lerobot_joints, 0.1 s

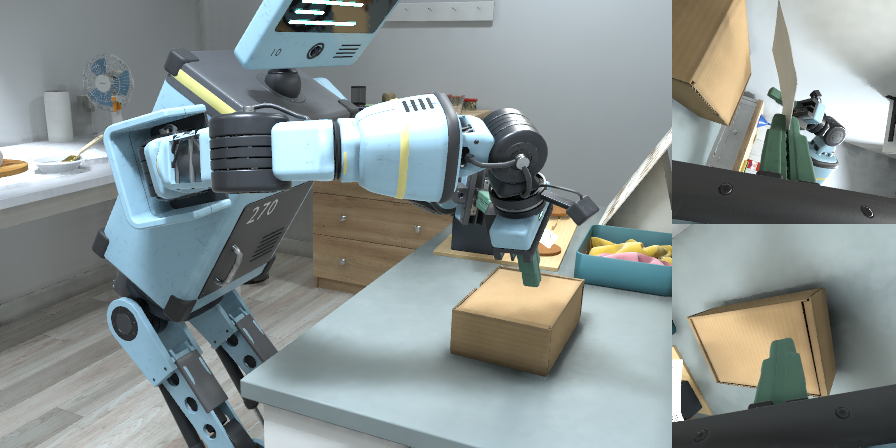R joints 136 39 -103 71 120 -73 34, 644 -217 140, 12 41 -90, -7 -90 -42, 0. L joints 80 41 -54 124 -145 29 -54, 539 23 165, 59 -80 -8, 12 -1 99, 0. Torso joints 356. Base. Camera 780 -1101 447, -42 87 -27, 90 44 1
{"right_j1.pos": 136.2, "right_j2.pos": 38.6, "right_j3.pos": -102.8, "right_j4.pos": 70.9, "right_j5.pos": 120.3, "right_j6.pos": -72.9, "right_j7.pos": 33.9, "right_grip.pos": 0, "left_j1.pos": 79.8, "left_j2.pos": 41.1, "left_j3.pos": -54.4, "left_j4.pos": 123.6, "left_j5.pos": -145.3, "left_j6.pos": 28.9, "left_j7.pos": -54.1, "left_grip.pos": 0, "t1.pos": 355.6, "forward.pos": 0.0, "left.pos": 0.0, "turn_left.pos": 0.0}

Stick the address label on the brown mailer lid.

{"right_j1.pos": 135.9, "right_j2.pos": 37.8, "right_j3.pos": -102.8, "right_j4.pos": 69.7, "right_j5.pos": 120.4, "right_j6.pos": -73.1, "right_j7.pos": 33.6, "right_grip.pos": 3, "left_j1.pos": 79.8, "left_j2.pos": 37.1, "left_j3.pos": -55.6, "left_j4.pos": 121.5, "left_j5.pos": -147.0, "left_j6.pos": 30.5, "left_j7.pos": -53.3, "left_grip.pos": 0, "t1.pos": 355.0, "forward.pos": -0.2, "left.pos": 0.2, "turn_left.pos": 0.0}
